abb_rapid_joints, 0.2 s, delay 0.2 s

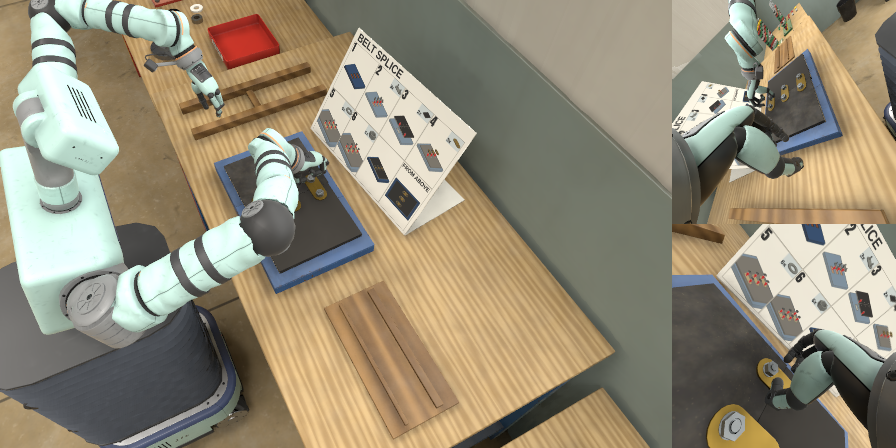R joints 125 38 -104 97 89 -68 109, 583 10 911, 2 0 -100, 99 11 2, 15, tips 13 20 90, 14 59 91, 6 36 62. L joints 119 106 -93 126 143 -63 -10, 427 247 1000, 0 -1 -100, -43 90 -1, 17, tips 13 -19 104, 13 -60 105, 5 -37 62. Torso joints 155. Base. Camera 287 -716 1887, 25 50 -83, 90 -44 0
T_ROB_R: MoveAbsJ [124.6,38.3,-104.5,97.0,88.6,-68.0,108.9], vmax, fine, tool0;
T_ROB_R: g_MoveTo 15.4;
T_ROB_R: Set_thumb [13.5,19.8,90.3];
T_ROB_R: Set_index [14.1,59.2,91.4];
T_ROB_R: Set_middle [5.5,36.3,62.1];
T_ROB_L: MoveAbsJ [118.8,105.7,-93.1,125.5,143.2,-63.4,-10.2], vmax, fine, tool0;
T_ROB_L: g_MoveTo 17.3;
T_ROB_L: Set_thumb [13.0,-18.6,104.2];
T_ROB_L: Set_index [12.6,-60.5,105.2];
T_ROB_L: Set_middle [5.4,-36.5,62.1];
Set_torso [155.3];
Set_base [0.0,0.0,0.0];

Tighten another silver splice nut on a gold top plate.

T_ROB_R: MoveAbsJ [121.5,39.3,-102.7,97.2,84.5,-62.8,100.3], vmax, fine, tool0;
T_ROB_R: g_MoveTo 15.1;
T_ROB_R: Set_thumb [13.6,19.7,90.3];
T_ROB_R: Set_index [13.8,59.8,91.1];
T_ROB_R: Set_middle [5.5,37.1,61.4];
T_ROB_L: g_MoveTo 17.2;
T_ROB_L: Set_thumb [13.3,-18.1,104.1];
T_ROB_L: Set_index [12.5,-60.3,105.2];
T_ROB_L: Set_middle [5.4,-36.5,61.6];
